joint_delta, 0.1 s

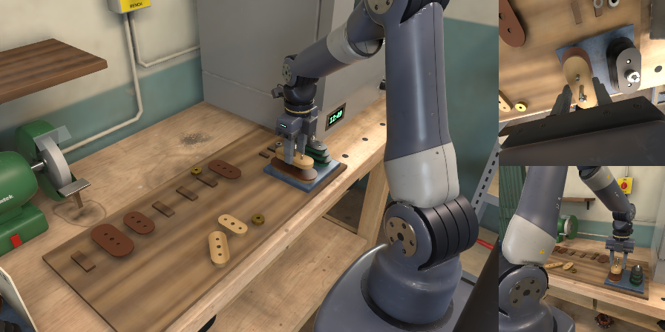R joints 24 29 95 0 55 -24, 436 -167 963, 0 0 -100, 1 -100 0, 41. Torso joints 516. Base. Camera -35 562 1536, 53 -62 -58, -76 -65 0

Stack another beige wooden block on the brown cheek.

R500520509500470500490 B500500500
